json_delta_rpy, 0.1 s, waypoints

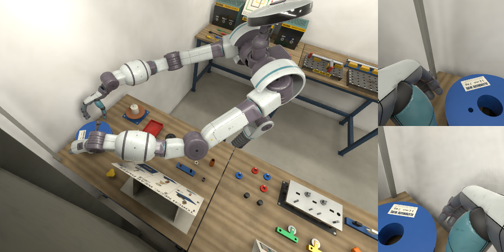R 1012 -29 114, 6 41 -91, 99 -16 -1, 83, tips 22 6 153, 30 110 154, 6 109 154. L 1019 193 112, 2 -41 -91, -100 -6 1, 83, tips 22 -7 153, 30 -110 155, 6 -110 154. Base. Camera 610 758 1000, -15 -58 -80, -98 17 6

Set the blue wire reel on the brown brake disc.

{"right": {"position": {"x": -0.3, "y": 0.7, "z": -2.0}, "rotation": {"roll": -0.3, "pitch": -0.2, "yaw": -0.5}, "grip": 0.69, "thumb": {"thumb_x": -0.4, "thumb_y": -0.7, "thumb_z": 0.5}, "index": {"index_x": 0.0, "index_y": -0.7, "index_z": -0.2}, "middle": {"middle_x": 0.0, "middle_y": -0.2, "middle_z": 0.0}}, "left": {"position": {"x": 0.5, "y": 1.0, "z": -1.4}, "rotation": {"roll": 0.1, "pitch": -0.6, "yaw": 0.4}, "thumb": {"thumb_x": -0.1, "thumb_y": 0.5, "thumb_z": 0.0}, "index": {"index_x": 0.0, "index_y": -0.9, "index_z": -0.3}, "middle": {"middle_x": -0.1, "middle_y": -1.3, "middle_z": 0.0}}, "base": {"forward": 0.0, "left": 0.5, "turn_left": 0.0}}
